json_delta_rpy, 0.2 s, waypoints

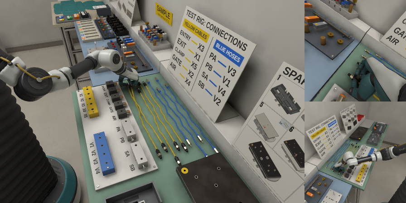R 454 -514 854, 4 19 -98, 77 -63 -9, 8, tips 18 29 107, 18 61 107, 6 43 74, -10 40 66, -21 39 59. Base. Camera -312 -964 1480, 71 29 -64, 38 -92 0

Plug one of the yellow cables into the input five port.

{"arm": {"position": {"x": -4.4, "y": 0.2, "z": -7.7}, "rotation": {"roll": 0.5, "pitch": 0.6, "yaw": -0.2}, "grip": 0.06, "thumb": {"thumb_x": -0.6, "thumb_y": 0.3, "thumb_z": -0.5}, "index": {"index_x": 0.0, "index_y": -4.0, "index_z": 1.0}, "middle": {"middle_x": -0.1, "middle_y": -0.1, "middle_z": 0.3}, "ring": {"ring_x": -0.1, "ring_y": 0.1, "ring_z": 0.6}, "little": {"little_x": 0.9, "little_y": 0.1, "little_z": -0.6}}}
